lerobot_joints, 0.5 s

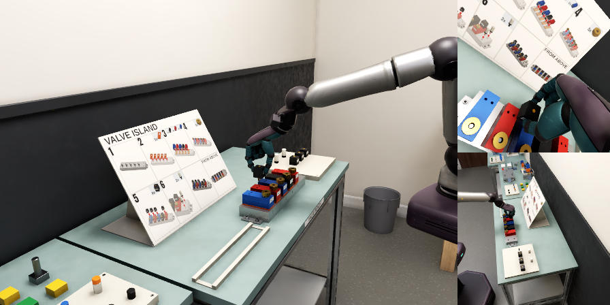R joints -86 36 -49 84 17 37 17, 448 454 117, 0 0 -100, 92 40 0, 14, tips 15 26 124, 16 66 125, 6 45 63, -10 43 56, -22 42 51. Torso joints 549. Base. Camera -296 1109 472, 77 -56 -29, -60 -80 -3
{"j1.pos": -86.2, "j2.pos": 35.8, "j3.pos": -49.1, "j4.pos": 83.8, "j5.pos": 17.0, "j6.pos": 37.0, "j7.pos": 17.4, "grip.pos": 14, "thumb_x.pos": 15.3, "thumb_y.pos": 26.2, "thumb_z.pos": 124.0, "index_x.pos": 16.0, "index_y.pos": 65.6, "index_z.pos": 125.1, "middle_x.pos": 6.2, "middle_y.pos": 44.6, "middle_z.pos": 62.8, "ring_x.pos": -10.1, "ring_y.pos": 43.2, "ring_z.pos": 55.7, "little_x.pos": -21.9, "little_y.pos": 41.6, "little_z.pos": 51.0, "t1.pos": 548.6, "forward.pos": 0.0, "left.pos": 0.0, "turn_left.pos": 0.0}

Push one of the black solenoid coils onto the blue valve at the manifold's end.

{"j1.pos": -90.2, "j2.pos": 42.2, "j3.pos": -50.2, "j4.pos": 75.3, "j5.pos": 17.2, "j6.pos": 42.1, "j7.pos": 25.0, "grip.pos": 1, "thumb_x.pos": 17.0, "thumb_y.pos": 43.4, "thumb_z.pos": 119.3, "index_x.pos": 18.0, "index_y.pos": 49.5, "index_z.pos": 120.0, "middle_x.pos": 6.2, "middle_y.pos": 44.1, "middle_z.pos": 63.1, "ring_x.pos": -10.2, "ring_y.pos": 43.5, "ring_z.pos": 55.5, "little_x.pos": -21.5, "little_y.pos": 41.6, "little_z.pos": 51.0, "t1.pos": 548.2, "forward.pos": 0.1, "left.pos": 0.2, "turn_left.pos": 0.0}
